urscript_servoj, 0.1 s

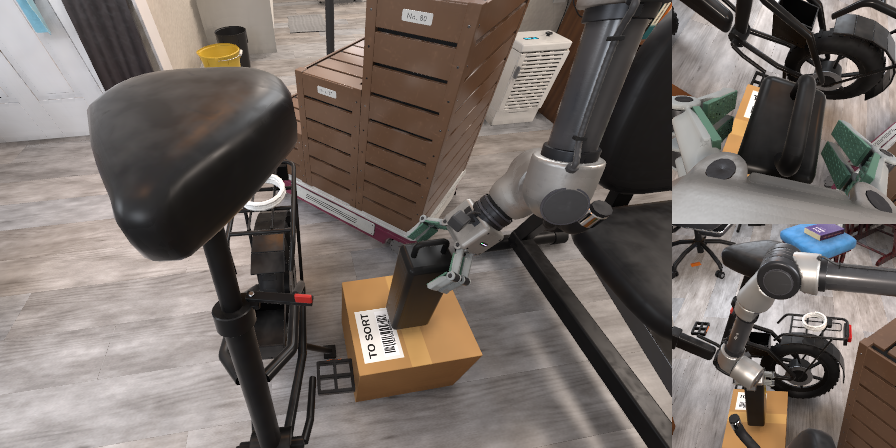R joints 52 83 78 107 -39 -31, 499 -588 503, -42 -43 -80, -71 70 0, 111. Camera 568 -971 1010, -40 53 -74, 81 59 -1
servoj([0.9045, 1.4428, 1.3625, 1.8736, -0.6770, -0.5435])
rq_move(2)

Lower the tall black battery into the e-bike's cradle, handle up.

servoj([0.9042, 1.4425, 1.3623, 1.8749, -0.6775, -0.5452])
rq_move(88)
